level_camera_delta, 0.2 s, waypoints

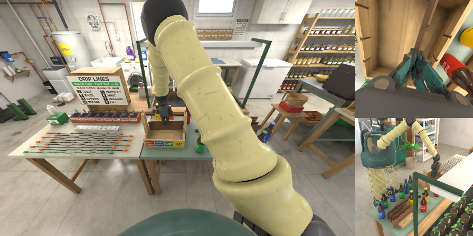R -87 592 688, 6 100 0, 3 0 100, 2. Base. Camera 1515, 0 62 78, 100 0 0

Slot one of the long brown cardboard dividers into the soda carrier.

R501497500500500502498
